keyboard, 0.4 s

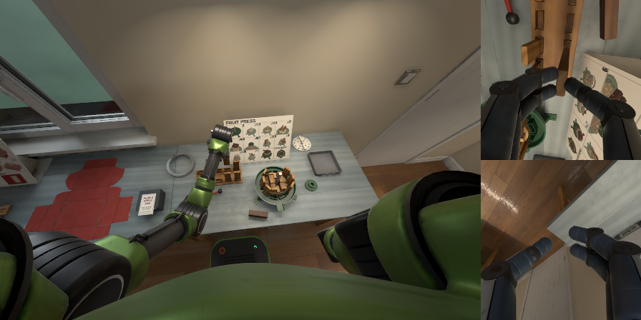R 684 636 119, 10 98 15, -83 0 56, 19, tips 0 -19 145, 12 18 146, -12 18 146. L -82 748 485, 1 100 -9, -11 9 99, 6, tips 0 12 144, 12 -11 146, -12 -11 146. Base. Head -6 59. Camera 950, 0 86 51, 100 0 0

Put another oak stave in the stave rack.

L> f34 x6
